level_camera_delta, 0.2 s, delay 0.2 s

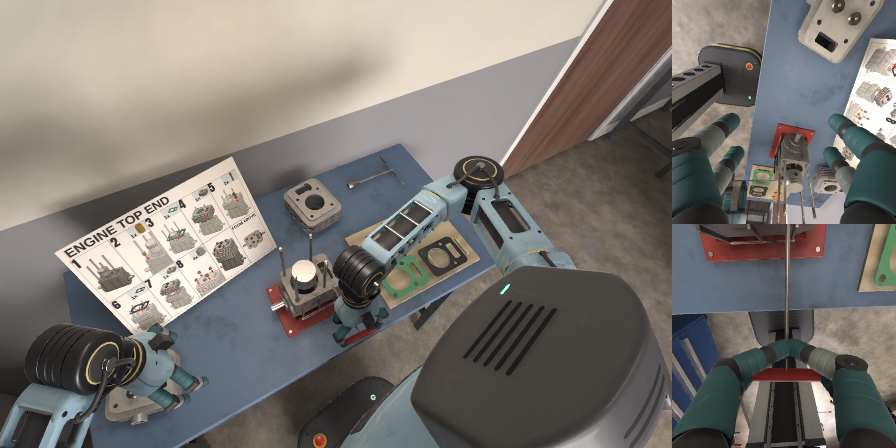R 86 758 222, 8 99 -14, 89 0 46, 0, tips 19 0 125, 19 8 128, -19 44 131, -19 -40 131. L -232 641 115, 15 98 14, -69 0 73, 82, tips 19 49 131, 19 -49 131, -19 -49 131, -19 49 131. Base. Camera 923, 5 84 54, 100 -6 0

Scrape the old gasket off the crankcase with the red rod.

R502500500500500500500t500528476i500457456m500432463r500564462 L502499500500500500501t500500500i500500500m500500500r500500500 B500500500
